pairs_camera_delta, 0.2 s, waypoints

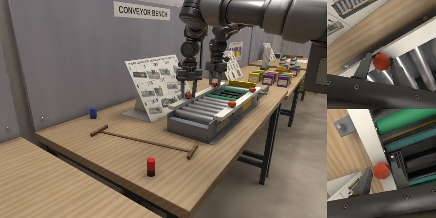R 291 -144 1277, -1 95 32, 73 22 -64, 41. L 115 -65 1047, -1 94 33, 99 -5 15, 41. Base. Camera 1214, 1 -95 -33

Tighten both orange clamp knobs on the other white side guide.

R: position x=+1 y=+0 z=+0 rotation rx=+0.1 ry=-29.8 rz=-10.3 | L: position x=+0 y=+0 z=+0 rotation rx=+0.1 ry=-29.5 rz=-10.2 | base forward=+0 left=+0 turn_left=+0.0
